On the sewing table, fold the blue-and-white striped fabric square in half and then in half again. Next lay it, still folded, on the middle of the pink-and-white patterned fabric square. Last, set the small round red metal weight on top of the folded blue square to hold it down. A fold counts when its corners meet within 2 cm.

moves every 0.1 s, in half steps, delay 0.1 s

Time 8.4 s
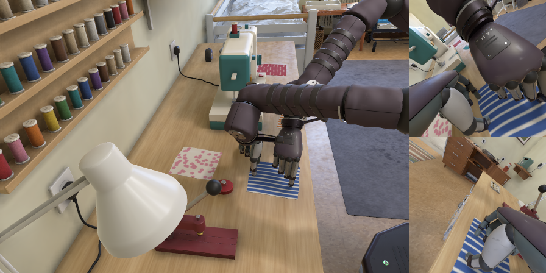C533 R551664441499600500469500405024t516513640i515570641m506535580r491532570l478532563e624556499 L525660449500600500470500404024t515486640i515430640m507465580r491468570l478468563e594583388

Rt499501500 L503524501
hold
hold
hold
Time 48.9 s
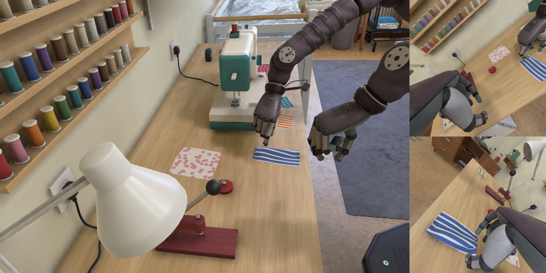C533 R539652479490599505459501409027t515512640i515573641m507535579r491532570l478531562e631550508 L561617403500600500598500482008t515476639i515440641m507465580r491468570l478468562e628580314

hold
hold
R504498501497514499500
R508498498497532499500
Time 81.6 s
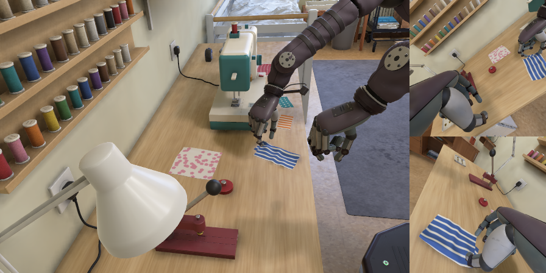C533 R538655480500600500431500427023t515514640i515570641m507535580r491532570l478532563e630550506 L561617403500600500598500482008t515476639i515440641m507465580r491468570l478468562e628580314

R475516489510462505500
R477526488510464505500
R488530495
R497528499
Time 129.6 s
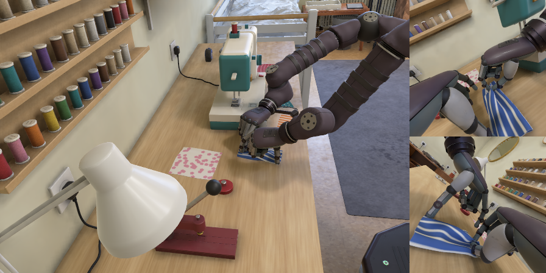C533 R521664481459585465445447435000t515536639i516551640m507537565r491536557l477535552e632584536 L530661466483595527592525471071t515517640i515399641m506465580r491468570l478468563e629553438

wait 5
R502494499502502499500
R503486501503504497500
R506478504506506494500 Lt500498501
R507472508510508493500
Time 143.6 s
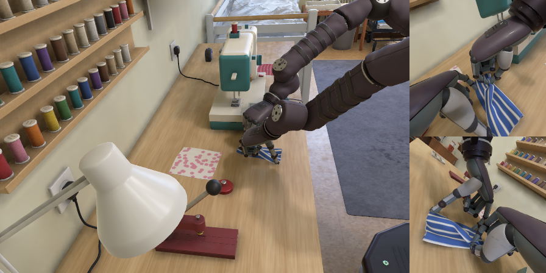C533 R527664488472595488426471439000t515536639i516550640m507537565r491536557l477535552e631563524 L530664470511598518584500446070t515517640i515398641m506465580r491468570l478468563e605555400

Lt500500499
Lt500501499
hold
hold
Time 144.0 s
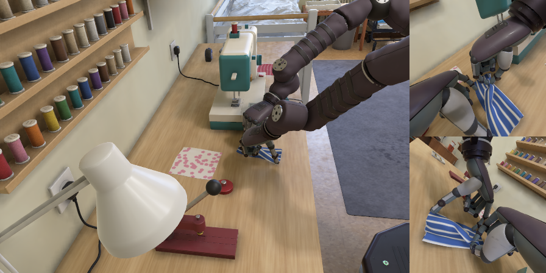C533 R527664488472595488426471439000t515536639i516550640m507537565r491536557l477535552e631563524 L530664470510598518584501446071t515518639i515399641m506465580r491468570l478468563e606555401

R501492496499498503500
R500480494497496503500 Li500500499
R499466492496492506500 Li500499499
R499458492494490508500
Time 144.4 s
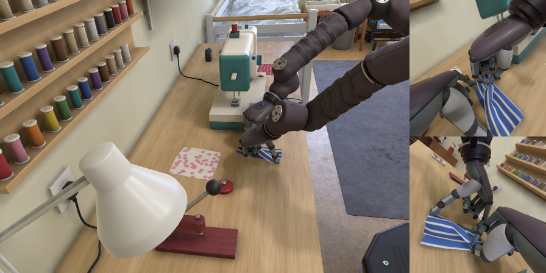C533 R526661487471595486428469438000t515536639i516550640m507537565r491536557l477535552e632563525 L530665470510598518584501446071t515518639i515399640m506465580r491468570l478468563e606555401

R501458491494490508500 Lt500499501
R503462491492490509500 Lt500502500i500496500
R503472491494490506500 L505504496t500501500
R506480494494492506500 Li500495500
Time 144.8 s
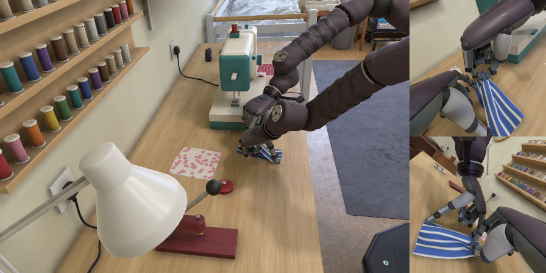C533 R526655485468593481433464435000t515536639i516550640m507537565r491536557l477535552e634563528 L530665470511598518584501446073t515519639i515397640m506465580r491468570l478468563e606555400

R507490496 L507504496i499497500
R507494496 L507504496499498498500t499501500
R505498496 L510504497499496498500
R504498499 L508504499499492498500
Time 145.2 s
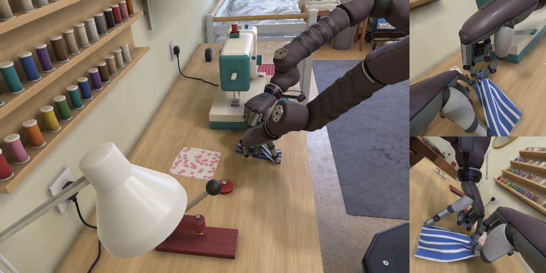C533 R527654485466592478436461434000t515536639i516550640m507537565r491536557l477535552e635564530 L531665470511598518585500447076t515520639i515393640m506465580r491468570l478468563e606554401

R503498503 L509504501498490501500
L508504504498486501500i500502501
R501498504 L508504504498486501500t500501500
R501498504 L508504504499486498500i500503501
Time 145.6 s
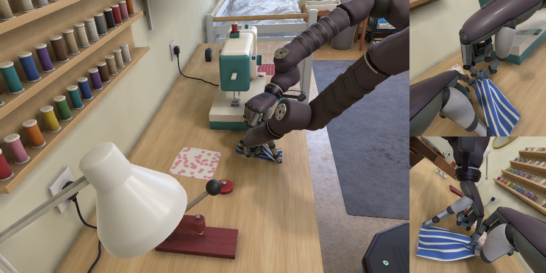C533 R527653485466592478436461434000t515536639i516550640m507537565r491536557l477535552e636564531 L532665471509598519588501453077t514520639i515392641m506465580r491468570l478468563e611552412

L507504502499488498500i500503500
R503498501 L507504502499490498500i500504500
Lt501495502i500505501m500500499l500500499
Lt501491503i500508502m500500496r500500497l500500497
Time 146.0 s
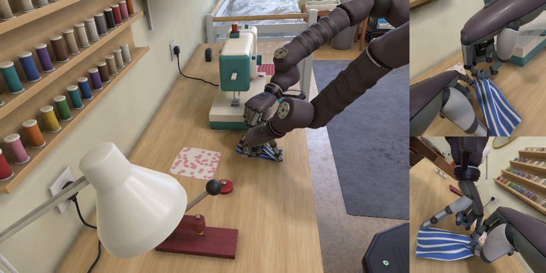C533 R527654486466592478436461434000t515536639i516550640m507537565r491536557l477535552e636564531 L532665472508598520591501458076t515520639i515394640m506465580r491468570l478468563e614551417

Lt500493502i500506501r500500496
Lt500497501i500504501m500500496l500500497
Li500501500m500500497r500499497l500499498
Lt499500500
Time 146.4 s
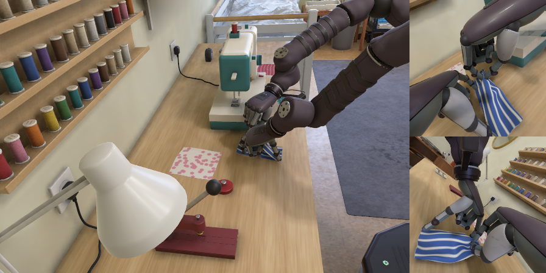C533 R527654486466592478436461434000t515536639i516550640m507537565r491536557l477535552e636564531 L532664472508598519591501458070t516516641i515397641m506464574r491467565l478468559e615551418

Lm501500500r500499500
Lr500500501l500500501
Lm500500501
hold
Lm500500501
hold
Lt500501500i499500500m500500501r500501501
Li500499500m500500501l500501501
Lr500500502
Lm500500502r500500501
Lr500500501l500500501
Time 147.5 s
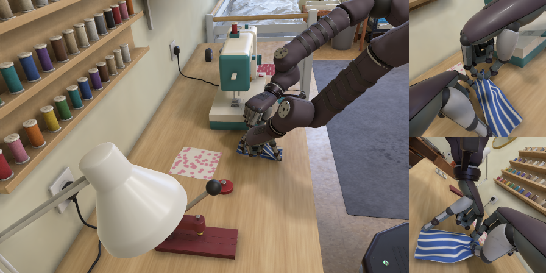C533 R527654486466592478436461434000t515536639i516550640m507537565r491536557l477535552e636564531 L532664472508598519591501458071t516517640i515396641m507465577r491467568l478468560e615551418

hold
Lr500500501
Lt499501500
hold
hold
hold
Lm500500501
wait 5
Ll500500501
hold
hold
R497506499503502497500
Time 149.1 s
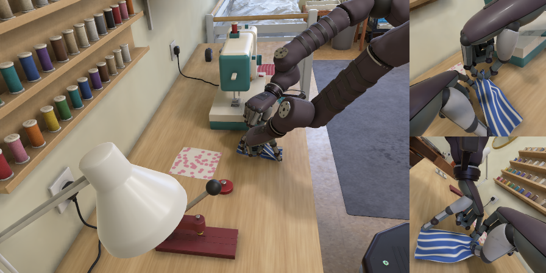C533 R527654486466592478436461434000t515536639i516550640m507537565r491536557l477535552e636564531 L532664472508598520591501458072t515518640i515396641m507465579r491467569l478468562e615551418

R494514500506504494500
R490522501508506491500
R490526503508508491500
R490524503508510493500 L503504497
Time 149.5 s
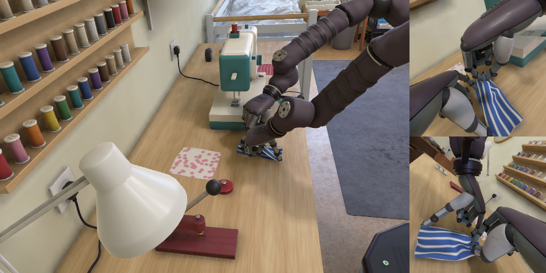C533 R526657486470594482432466435000t515536639i516550640m507537565r491536557l477535552e633563527 L532664472508598520591501458072t515518640i515396641m507465579r491467569l478468562e615551418

R492520502508508493500 L505506496
R494514500508508493500 L506508498496502493500
R496508501506506494500 L504504499494502487500
R496504501505504496500 L500504500490504482500
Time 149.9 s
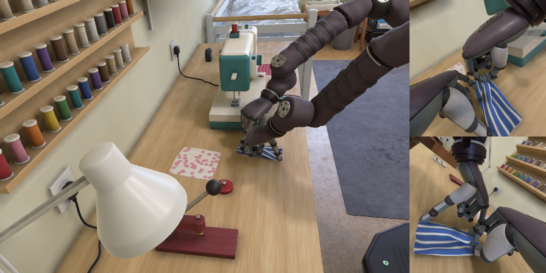C533 R525660487473596488428472437000t515536639i516550640m507537565r491536557l477535552e630562522 L532664472510598518591498458073t515518640i515395640m507465579r491467569l478468562e612551414

R496504501505502496500 L497496497489504480500t500503499m500500501r500501502l500500501e427556370
R493506504505502496500 L498496494
R490506503505504496500 L500498494i501498500r500500501
R490506507503504497500
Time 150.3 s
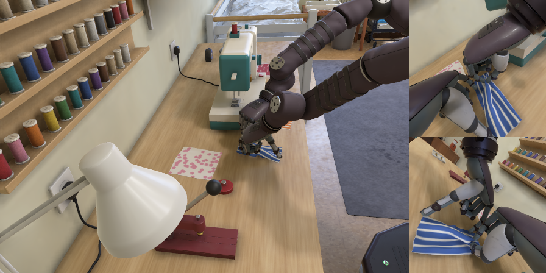C533 R524662488475597491426475437000t515536639i516550640m507537565r491536557l477535552e628562518 L532663472518597514589490456075t515520639i516396641m507465580r491468570l478468563e604557398

R492506507503502497500
R494510506
R497510503501500497500
R500508500 Li499498500
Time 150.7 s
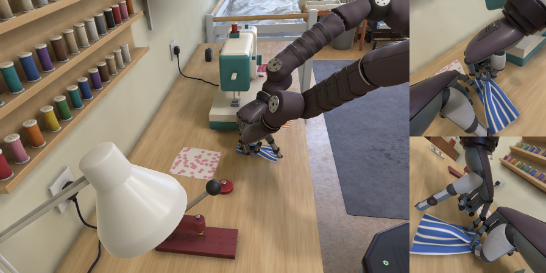C533 R522664489477597492425477438000t515536639i516550640m507537565r491536557l477535552e627563516 L532663472518597514589489456075t515520639i516395640m507465580r491468570l478468563e604558397

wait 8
Li498499500
hold
hold
hold
hold
Li499498499
hold
hold
hold
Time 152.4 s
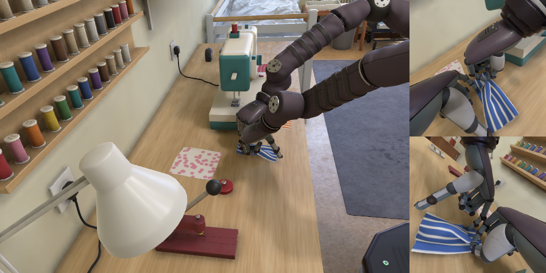C533 R522664489477597492425478438000t515536639i516550640m507537565r491536557l477535552e626563516 L532663472518597514589489456076t515521639i515395641m507465580r491468570l478468563e604558397

hold
Li499499500
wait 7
Li500499501
hold
hold
L501504497499502498500t500495501i499503500
L499504498t500494501i500509500
L497504497499504496500t500494500i500510499
R502502499 L497504497t500496500i500504500
L495504497499504498500t500496500i500505500
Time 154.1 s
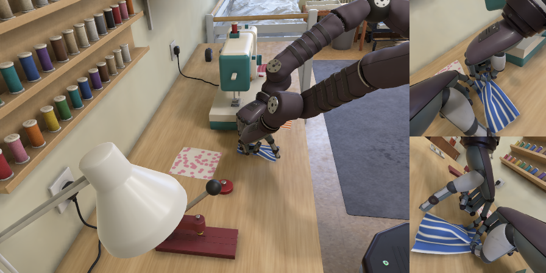C533 R522664489477597492425478438000t515536639i516550640m507537565r491536557l477535552e626563516 L531663472519597514588489455065t515514640i515402640m507465580r491468570l478468563e602560396

L496504499499504498500t500496501i500505501l500500499
L496504499500504500500t500491501i500510500m500500497r500500497l500500497
L498506501501502502500t500485502i500516500m500500496r500500496
L502508499502500508500t500502499i499499500m500500501r500500501l500500501
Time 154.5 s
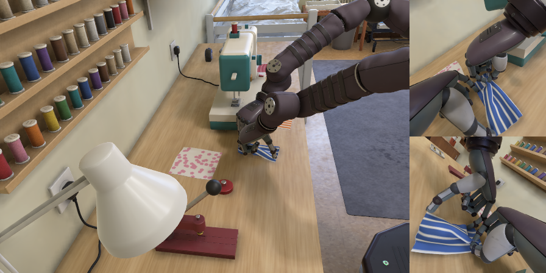C533 R522664489477597493425478438000t515536639i516550640m507537565r491536557l477535552e626563516 L530663472519597514587489453054t515506641i516409641m507464578r491468568l478468561e601561395

L506512498504500511500i499493500
L511518496506500513500i499488499
L509516495506500513500i499489499
L507510496504500507500i499489500
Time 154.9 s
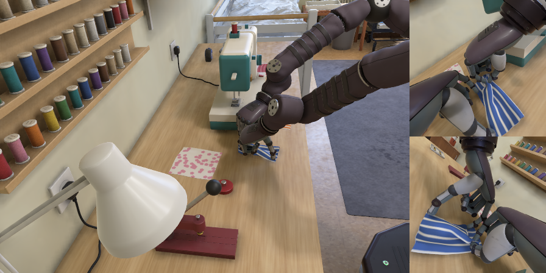C533 R522664489477597493425478438000t515536639i516550640m507537565r491536557l477535552e626563516 L530664472512598517588498452058t515510640i515410640m507465580r491468570l478468563e607555405

hold
Li500500501
Lt501498500
Lt500493501i500508501m500500498r500500498l500500499
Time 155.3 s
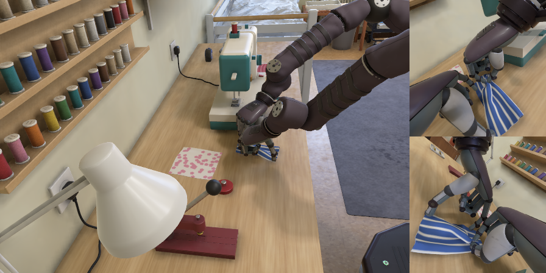C533 R522664489477597493425478438000t515536639i516550640m507537565r491536557l477535552e626563516 L530664472510598518588500452063t515510639i515400640m507465580r491468570l478468563e609554408

Lt500487502i500514501m500500496r500500496l500500497
L503506497t500483502i501519500
Lt500484501m500500496r500500496l500499497
Lt500484500i500512499m500500496r500499496l500499497
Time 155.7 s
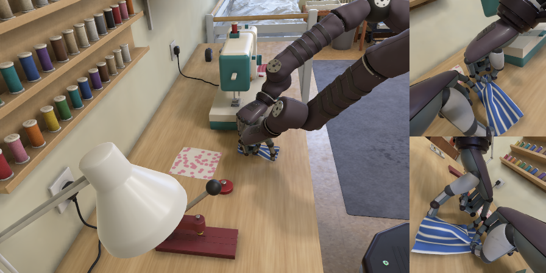C533 R522664489477597493425478438000t515536639i516550640m507537565r491536557l477535552e626563516 L530664472510598518588500452049t516504641i516415641m507464576r491468567l478468560e609554407

Lt500482499i500510499m500500496l500499497
Lt500482499i500509499m500500496r500499497l500499497
Lt499487499i500504499m500500496r500499497l500499497
Lt499492499i500499500m500500496r500499497l500499497
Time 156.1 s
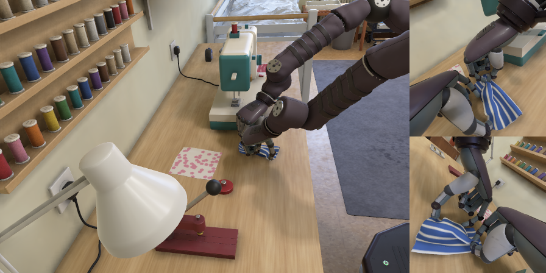C533 R522664489477597493425478438000t515536639i516550640m507537565r491536557l477535552e626563516 L530664472511598518588499452031t517492640i516427640m507464571r491466562l478466556e608554406

Lm500499497r500499497
Lt498496500m500499500r500499499
Lm500500502r500500502l500500502
Lm500501504r500501504l500501503
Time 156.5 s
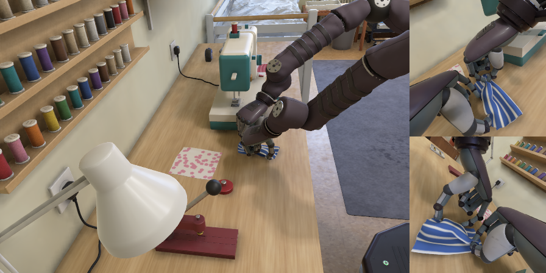C533 R522664489477597493425478438000t515536639i516550640m507537565r491536557l477535552e626563516 L530664472511598518588499452030t517490639i516426640m507464568r491465559l478466554e608554407

Lt498497500i499498501m500501505r500501505l500501504
Lm500500505r500501504l500501503
Lm500500504r500501503l500501503
Lm500500503r500501502
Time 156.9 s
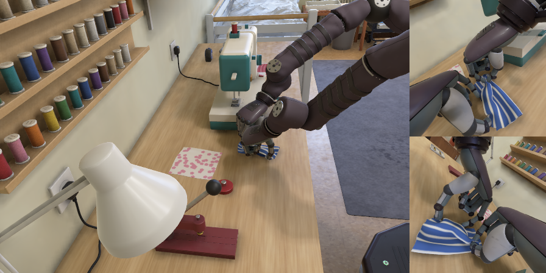C533 R522664489477597493425478438000t515536639i516550640m507537565r491536557l477535552e626563516 L530664472510598518588500452030t516490639i515426640m507464574r491466565l478467558e608554407

Lt499497500m500500502r500501502l500501502
Lm500500502
Lr500500502l500500501
Ll500500501
Lm500500501
hold
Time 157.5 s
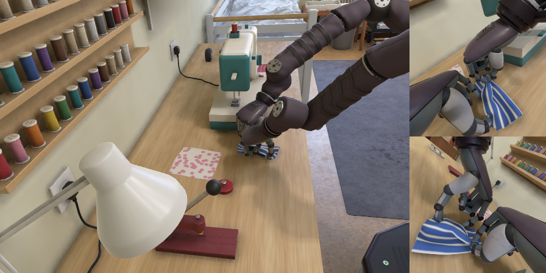C533 R522664489477597493425478438000t515536639i516550640m507537565r491536557l477535552e626563516 L530664472510598518588500452030t516490639i515426640m507465578r491467568l478468561e609554408

hold
L505510496502496506500t499498500i500497500
L504506494506492511500t499505501i500491501m500500501r500500501l500500501
L504502492507490517500t498516501i500484501
L499500492511488520500t500518501i500482500m500500502r500500502l500500501
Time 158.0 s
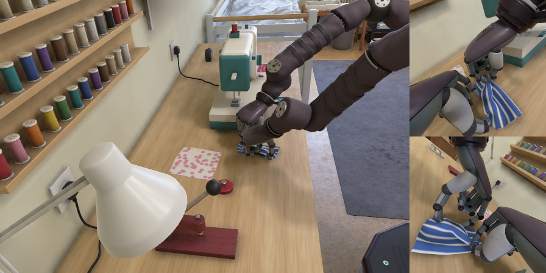C533 R522664489477597493425478438000t515536639i516550640m507537565r491536557l477535552e626563516 L530664472507598520589503454032t516490639i515420641m507465579r491467569l478468562e613552415

L503500491509488522500t499524499
L504504492505490517500t498521498
R502500499 L503506495t497518497
R502496499499500503500 Lt497513497
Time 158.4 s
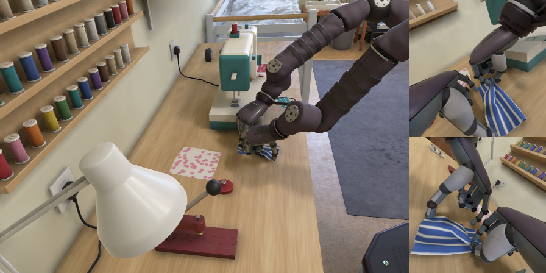C533 R522664489477597492425478438000t515536639i516550640m507537565r491536557l477535552e626563516 L530662472495597525591515461063t517513640i515404640m507465580r491467570l478468562e623553432

R505492496497498505500 L503508495501498502500
R509484495494496508500
R512476492490492509500 L503506497t497503499
R515472493489490512500 Lt497501500
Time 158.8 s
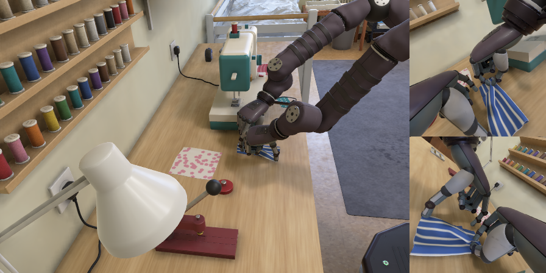C533 R523662488474596489427473437000t515536639i516550640m507537565r491536557l477535552e629563520 L529663472495597525591514461069t516519638i515404640m507465580r491467571l478468562e623553433

R515472493489488512500 L501504497501502502500t497499500
R513474494489490512500e520512538 L502506499500504500500t497497500
R511480494490492509500 L500506500497506499500t497496500
L500506500497510499500t497495501
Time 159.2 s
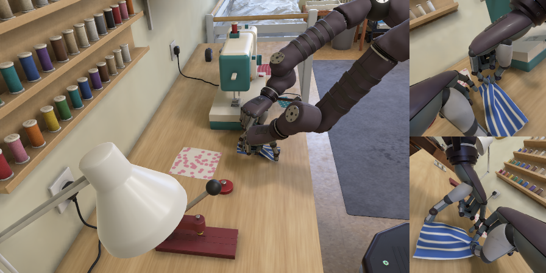C533 R525657487468593481433464435000t515536639i516550640m507537565r491536557l477535552e632565527 L530663472497597524591513460069t516518638i515404640m507465580r491467571l478468562e622553431

R504494499 L499506503499512496500t497494501
L501510504498512492500t497494501
L502518506494512487500t497493501
L508528506492512482500
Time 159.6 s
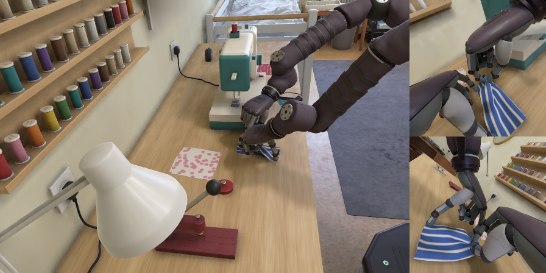C533 R525657487468592480434463435000t515536639i516550640m507537565r491536557l477535552e633565528 L530664473504598522588507453066t514515639i515404640m507465580r491467571l478468562e616552422

L499516503493508485500t498493501
L492508496
Lt500497500
L493504498t500499500
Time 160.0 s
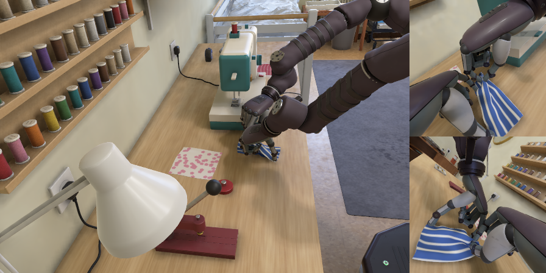C533 R525657487468592480434463435000t515536639i516550640m507537565r491536557l477535552e633565528 L530664473511598518586500450060t513510640i516406640m507465580r491467571l478468562e606555403

hold
L497504497500500500500
Lt500499500i498497500e498506507
Li499496501e501504508
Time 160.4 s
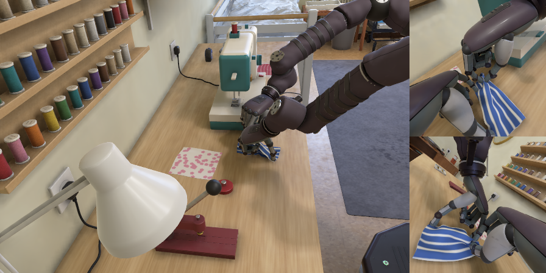C533 R525657487468593480434463435000t515536639i516550640m507537565r491536557l477535552e633565528 L529664473510598518586500450060t514511639i515405640m507465580r491467571l478468562e606556402

Lt500499500
hold
Lt501501501
Lt501502500
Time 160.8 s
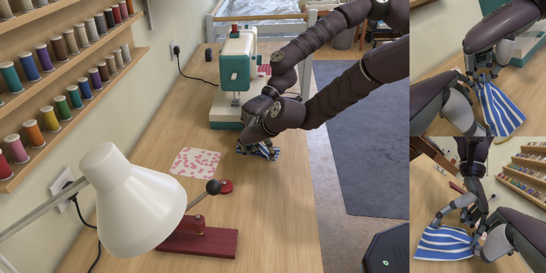C533 R525657487468592480434463435000t515536639i516550640m507537565r491536557l477535552e633565528 L529664473510598519586501450061t515510640i515404641m507465580r491467571l478468562e606556404

L506506498i500497499
Lt500502500
R503500501 Lt500501500i499497499
hold
hold
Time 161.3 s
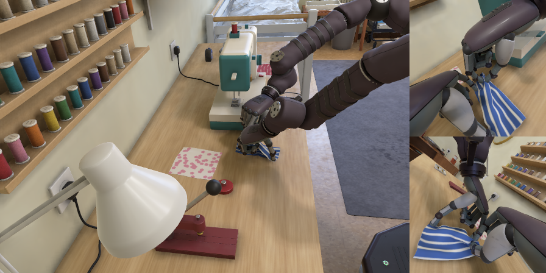C533 R525657487468592480434463435000t515536639i516550640m507537565r491536557l477535552e633565529 L529664473510598518586500450064t515512640i515402640m507465580r491467571l478468562e606556404

Li500501500
hold
Li500502501
hold
Li500503501
hold
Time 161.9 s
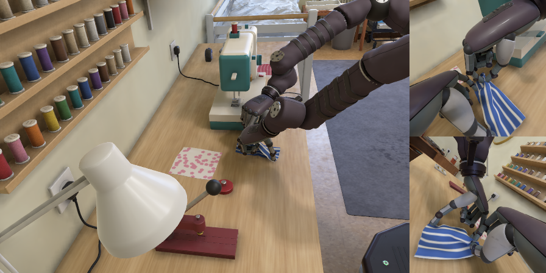C533 R525657487468592480434463435000t515536639i516550640m507537565r491536557l477535552e633565529 L529664473510598519586501450064t515512640i515402641m507465580r491467571l478468562e606556404

Li500503500
hold
hold
Lt500495501i500505501m500500499r500500499
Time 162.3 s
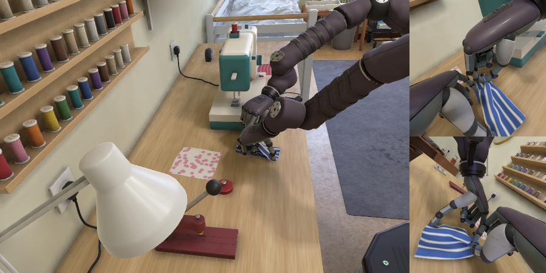C533 R525657487468592480434463435000t515536639i516550640m507537565r491536557l477535552e633565529 L529664473510598519586501450064t515513640i515403640m507465580r491467571l478468562e606556404

Lt500491502i500509501m500500496r500500496l500500497
Lt500490502i500510501
Li500507500m500500496r500500496l500499497
Lt500495500m500500496r500499496l500499497
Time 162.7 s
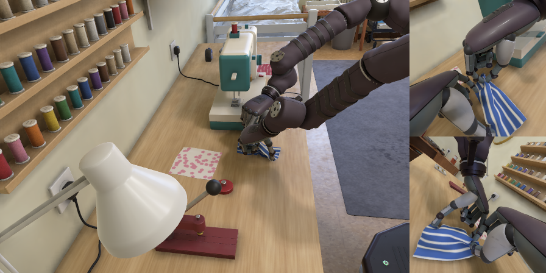C533 R525657487468592480434463435000t515536639i516550640m507537565r491536557l477535552e633565529 L529664473510598518586500450056t515508641i515409641m507465576r491467566l478468559e606556404

Lt500497500i500501500m500500496l500499497
Lm500500496r500499497l500499497
Lm500500498r500500499l500500499
Lt499498500i500499500m500500501r500500501l500500501
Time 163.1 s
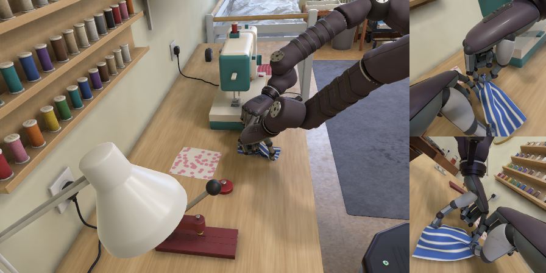C533 R525657487468592480434463435000t515536639i516550640m507537565r491536557l477535552e633565529 L529664473510598518586500450055t516508640i515410641m507465571r491466562l478467556e606556404

Lm500500503r500501503l500501502
Lm500500504l500501503
Lm500500503r500501503
Lm500500503l500500502
